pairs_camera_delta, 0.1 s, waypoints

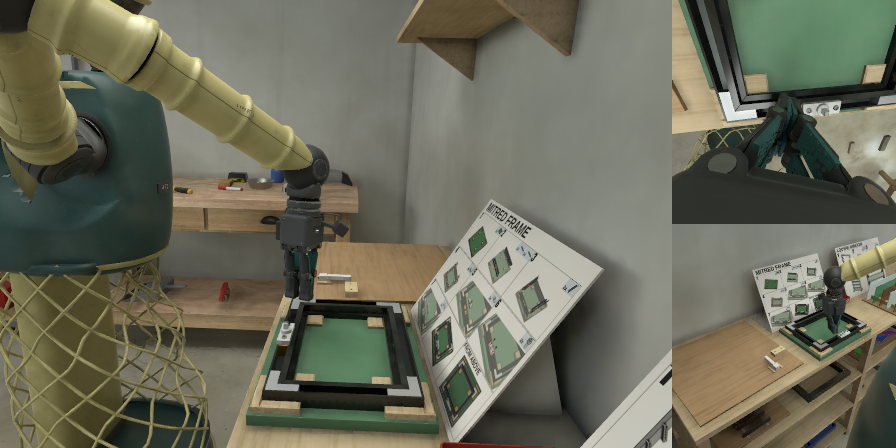R -70 126 828, -6 99 14, -38 10 -92, 0. Camera 1294, 3 -97 -25

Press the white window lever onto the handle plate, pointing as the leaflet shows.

position x=+4 y=-2 z=+53 rotation rx=-4.1 ry=-18.6 rz=-3.5
